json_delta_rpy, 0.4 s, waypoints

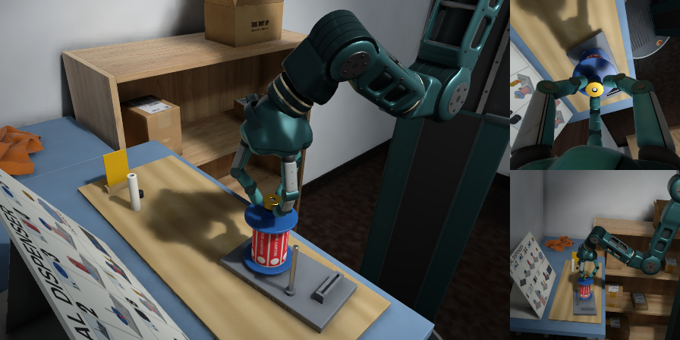R 408 -161 1007, -1 0 -100, -44 90 1, 30, tips 0 -22 152, 20 12 151, -22 12 152. Camera 827 84 1344, -72 -48 -51, -57 82 4

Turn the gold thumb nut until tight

{"arm": {"position": {"x": 0.7, "y": -0.8, "z": 0.4}, "rotation": {"roll": -0.3, "pitch": -0.5, "yaw": 23.9}, "grip": 0.11, "thumb": {"thumb_x": 0.0, "thumb_y": 8.0, "thumb_z": -2.6}, "index": {"index_x": -8.0, "index_y": -4.4, "index_z": -3.2}, "middle": {"middle_x": 11.1, "middle_y": -6.7, "middle_z": -4.3}}}
